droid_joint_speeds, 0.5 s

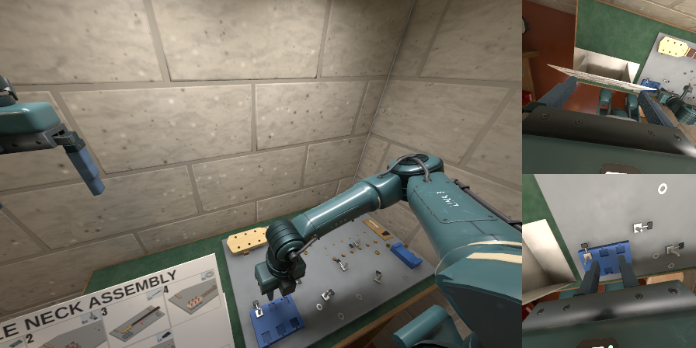R joints 86 47 -113 131 -110 72 -92, 303 -158 106, 0 1 -100, 0 -100 -1, 34. L joints 122 42 -91 98 118 -106 60, 414 184 448, 0 0 -100, 0 -100 0, 110. Torso joints 442. Base. Head -22 32. Camera 112 -34 609, 79 -32 -53, -37 -93 0

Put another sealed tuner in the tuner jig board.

[0.11, 0.85, -0.09, 0.00, 0.07, -0.08, -0.95, 0.69, 0.00, 0.00, 0.00, 0.00, 0.00, 0.00, 0.00, 0.00, 0.000, 0.000, 0.000, 0.000, 0.00, 0.00]
